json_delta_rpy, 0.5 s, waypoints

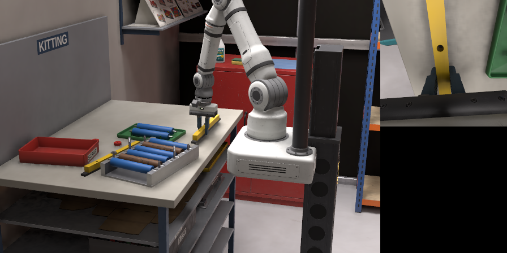R 361 -216 28, 1 0 -100, 100 -5 1, 20. Base. Camera -233 2004 780, 27 -91 -30, -96 -28 0

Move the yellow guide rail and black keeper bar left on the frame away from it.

{"arm": {"position": {"x": -0.4, "y": 0.5, "z": -15.8}, "rotation": {"roll": -0.2, "pitch": 0.0, "yaw": 0.0}, "grip": 0.08}, "base": {"forward": 0.1, "left": 0.0, "turn_left": 0.0}}
